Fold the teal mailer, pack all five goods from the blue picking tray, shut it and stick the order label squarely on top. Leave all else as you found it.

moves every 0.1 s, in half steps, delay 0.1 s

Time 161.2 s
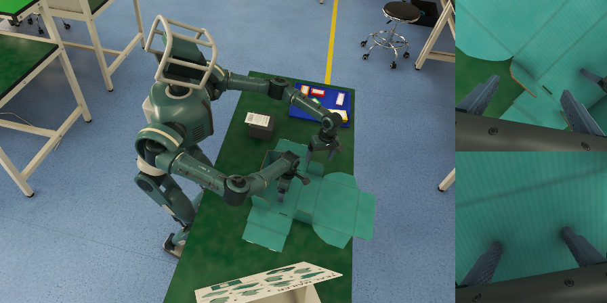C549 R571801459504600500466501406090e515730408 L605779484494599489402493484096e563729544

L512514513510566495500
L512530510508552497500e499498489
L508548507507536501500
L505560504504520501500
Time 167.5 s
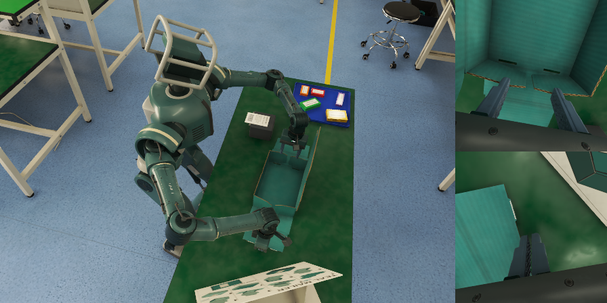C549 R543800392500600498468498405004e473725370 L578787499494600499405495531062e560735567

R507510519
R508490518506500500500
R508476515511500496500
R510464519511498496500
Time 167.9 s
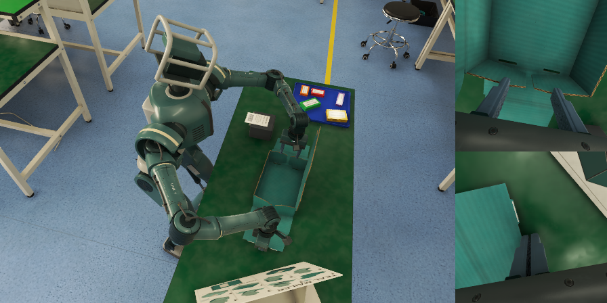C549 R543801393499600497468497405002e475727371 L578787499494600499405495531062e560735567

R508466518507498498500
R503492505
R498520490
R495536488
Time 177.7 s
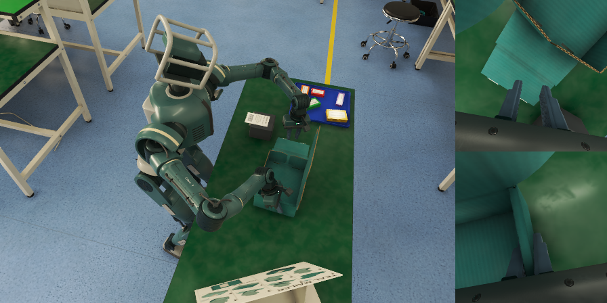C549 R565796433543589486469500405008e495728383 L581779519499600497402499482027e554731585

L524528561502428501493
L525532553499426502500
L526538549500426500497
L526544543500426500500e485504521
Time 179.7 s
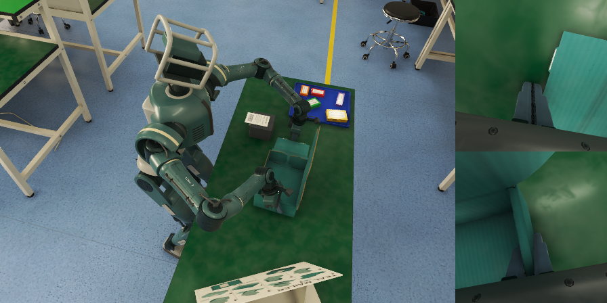C549 R565796433543589486469500405008e495728383 L589805538503600503471504404002e547738594

L494484482490502505500
L496468486492502503500
L497466485
L501490496
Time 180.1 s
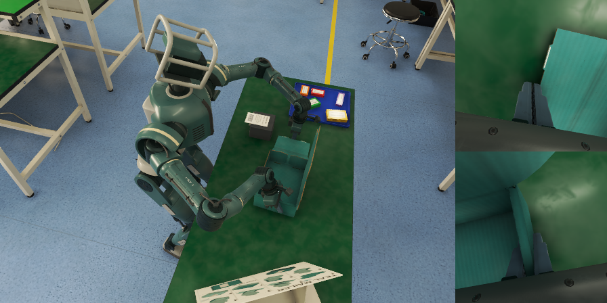C549 R565796433543589486469500405008e495728383 L588801536502600499470500405003e547738595

L505516510496500502500
L505532512
L505534507
L503522497
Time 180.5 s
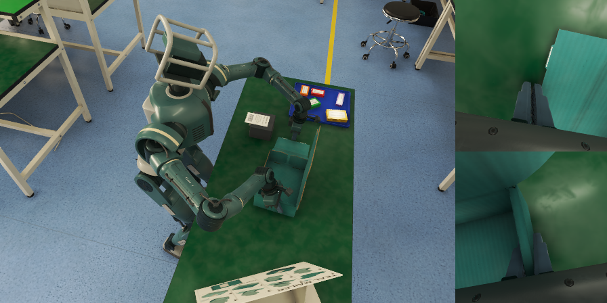C549 R565796433543589486469500405008e495728383 L588805537502600498470498405004e546738596

L499504486496500502500
L494488482481500507500
L493472481463500513500
L491460474454502516500
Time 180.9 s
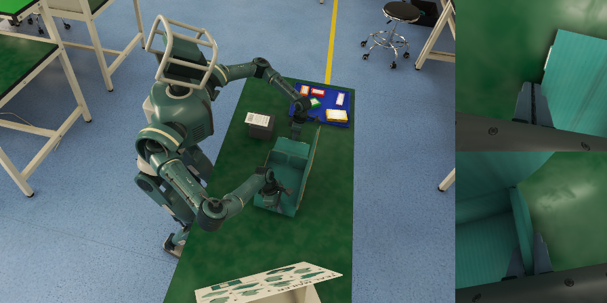C549 R565796433543589486469500405008e495728383 L588804536499599489471489405003e545739596

L490458465453502518500e485490521
L488460456460500513500
L486468449472500508500
L485496450497500500500
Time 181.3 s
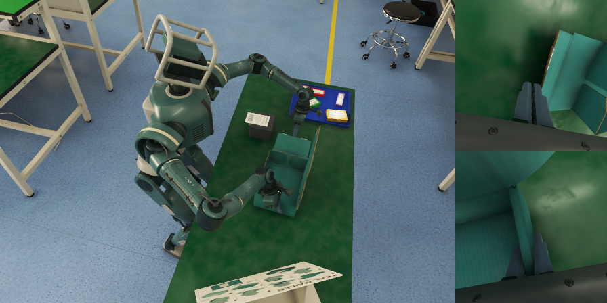C549 R565796433543589486469500405008e495728383 L586794529489591460473459413003e542737601

L489522464524500494500
L492540472536500489500
L494550476541500486500
L491562474540502490500
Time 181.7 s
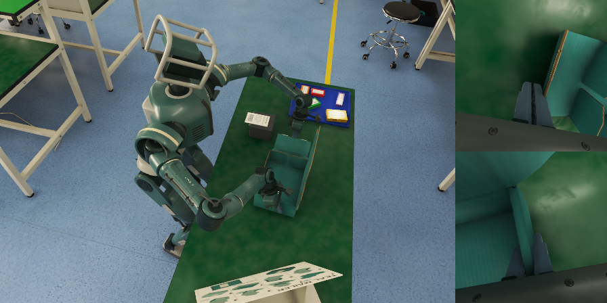C549 R565796433543589486469500405008e495728383 L584797524495597476471476407003e546738596

L492548475533500489500
L493524478521500491500
L493510478
L493496478499500502500
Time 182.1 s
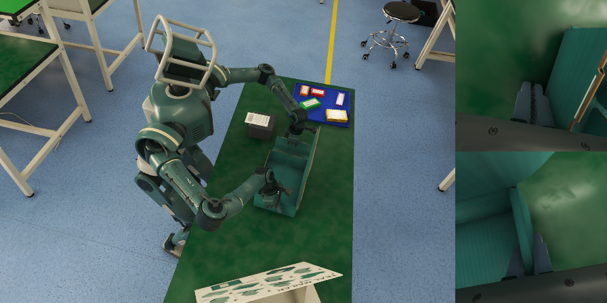C549 R565796433543589486469500405008e495728383 L583806520502600497470498405005e551741586

L491478477488502505504
L493462478474502509500
L492460475463500513511
L491464471454500516500
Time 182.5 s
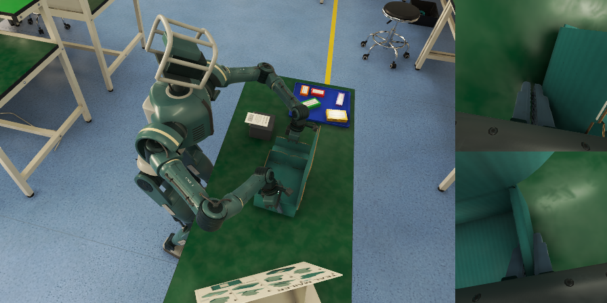C549 R565796433544589486469500405008e495728383 L582800517497599486471485406009e551740588

L489462461449502517515e480498533
L486470459452502516500
L484484457456500515517
L486492459459500514500
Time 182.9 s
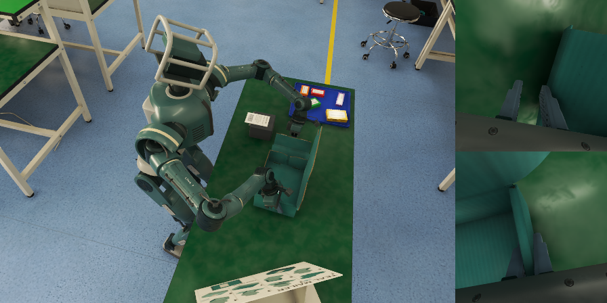C549 R565796433544589486469500405008e495729383 L579792509486587453474451417031e547740594

L489496464461500514510
L501504496470500511500
L514510530479500506505
L519512551485500505500
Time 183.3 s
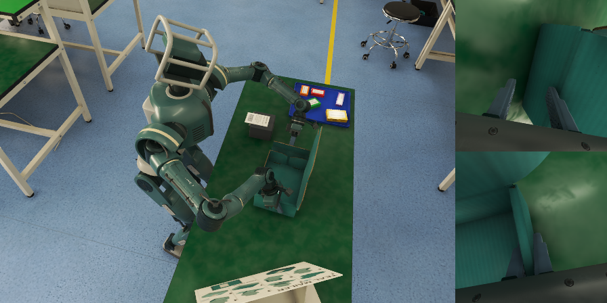C549 R565796433543589486469500405008e495729383 L578792506479571432479429432050e543745597

L521508555486500504504
L519492551489500504500
L514478541495500503500
L509482523
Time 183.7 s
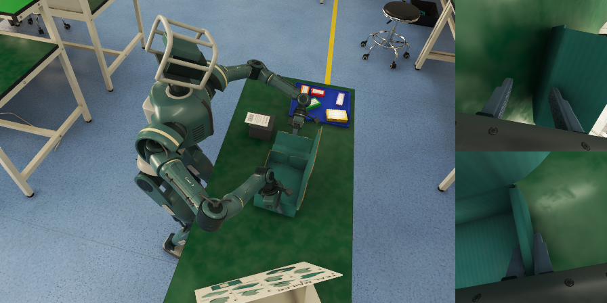C549 R566796433543589486469500405008e495729383 L581791517478563426481423439054e539745601

L505494507499500502500
hold
hold
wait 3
L500504497
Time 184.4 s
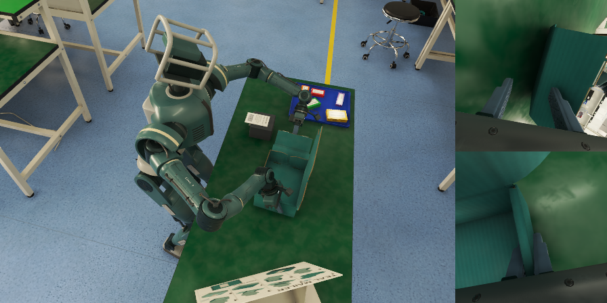C549 R566796433543589486469500405008e495729383 L582789519477563426482422440054e539744602

hold
hold
hold
L503508481500500500505
L503514460
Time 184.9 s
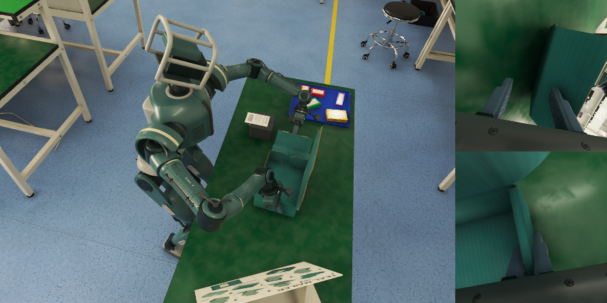C549 R566796433543589486469500405008e495729383 L582789519477563426482422440054e539744602

L496510449
L489500448503500500496e516500482
L488488450
L488478453
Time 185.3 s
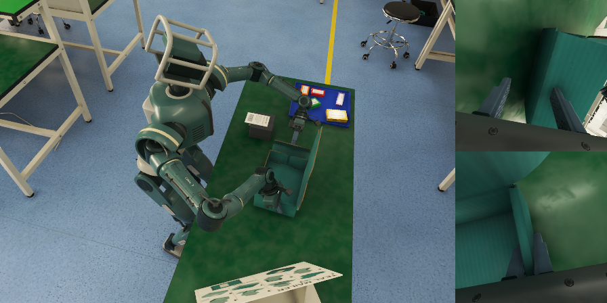C549 R566796433543589486469500405008e495729383 L580790509477563426481422440057e541746598

L486478451
L486480451503498500503
L486484449507498498500
L488490450511500496503
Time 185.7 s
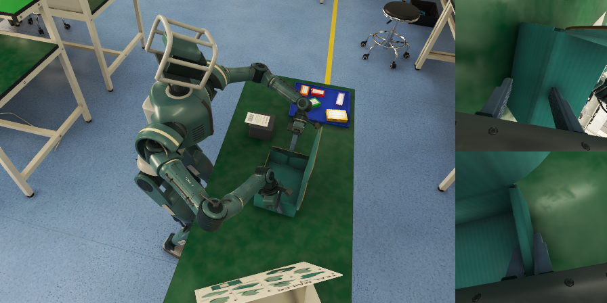C549 R566796433543589486469500405008e495728383 L577785499477564426481423439057e544745595

L491496455518498489500
L494502464527494481500
L501508472535490475500
L508512481539486470500
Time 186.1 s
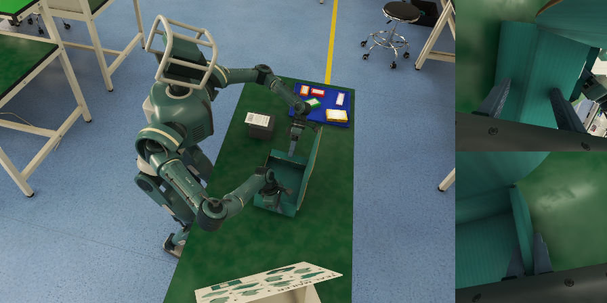C549 R566796433543589486469500405008e495728383 L575784489485575436477434429060e549743589

L516512487538486464500
L518512489537488460500e527474457
L519514490534490458500
L518516492532494456503
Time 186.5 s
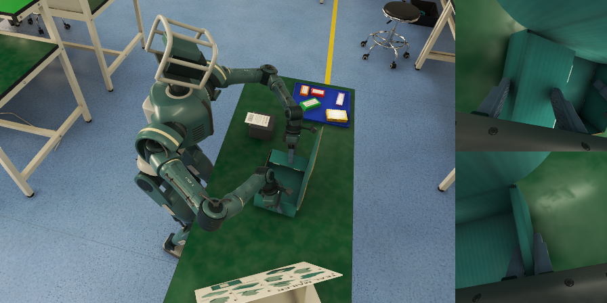C549 R566797433543589485468500405008e495729384 L578787487512591460471465411061e555738580

L516522493531496461500
L517528496526496467486
L513536503515498479500
L508544509507498492474
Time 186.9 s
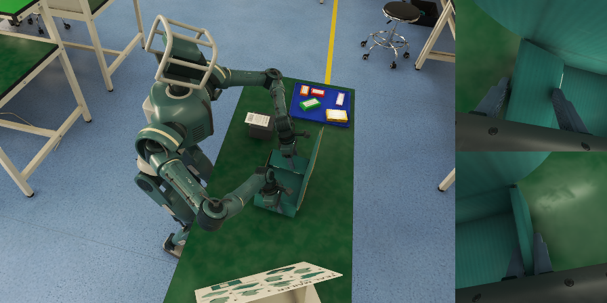C549 R566797433543589485468500405008e496729384 L582792485540590481469494405064e559737570

L505544510
L503540508500500503490
L502536507500502503485
L504526511499500502490
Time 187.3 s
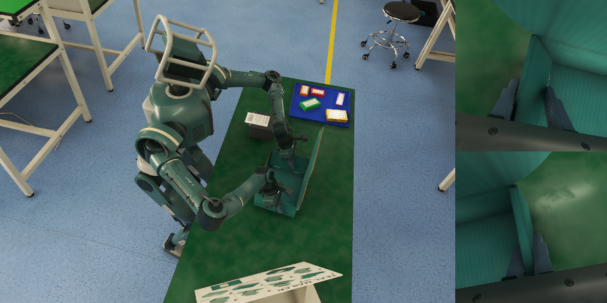C549 R566797433543589485468500405008e496729384 L583799488544589484469498405038e558740570

L504518511499500502490
L504516514502500501490e498496509
L505510515502498501473
L504506511502498501500
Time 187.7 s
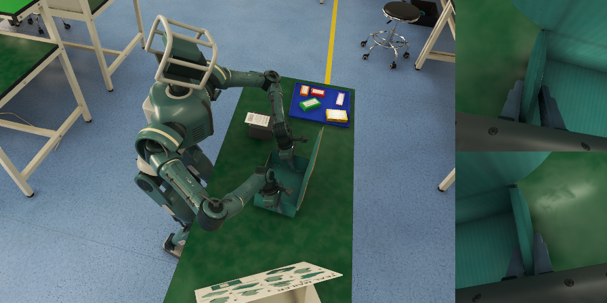C549 R566797433543589485468500405008e496728384 L584802490543588483469497405021e557740573

L503508505
L502510501
L502512501
L503514500
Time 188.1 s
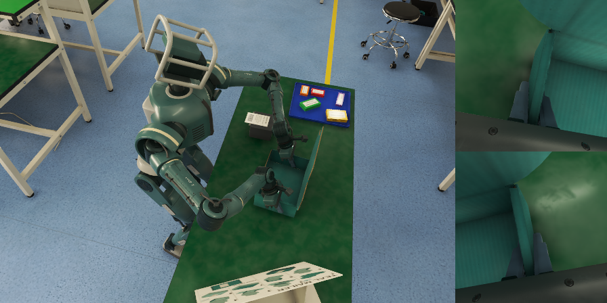C549 R566797433543589485468500405008e496728384 L584802491543589483468497405009e557740574

hold
hold
hold
hold
